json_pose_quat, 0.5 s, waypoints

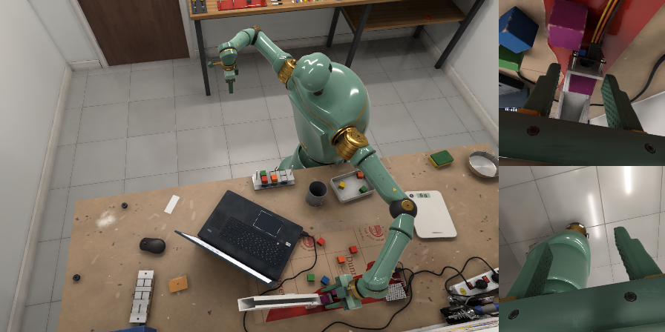R 398 -392 912, 0 0 -100, -29 -96 0, 68. L 502 675 804, 59 -19 -78, 30 95 0, 46. Base. Camera 846 708 2036, -24 -47 -85, -89 45 0
{"right": {"position": [0.398, -0.392, 0.912], "rotation": [0.001, 0.989, -0.149, -0.001], "gripper": 0.068}, "left": {"position": [0.502, 0.675, 0.804], "rotation": [0.324, 0.143, 0.934, -0.051], "gripper": 0.046}, "base": [0.000, 0.000, 0.000]}

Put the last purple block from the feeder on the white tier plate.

{"left": {"rotation": [0.324, 0.144, 0.934, -0.049], "gripper": 0.014}}
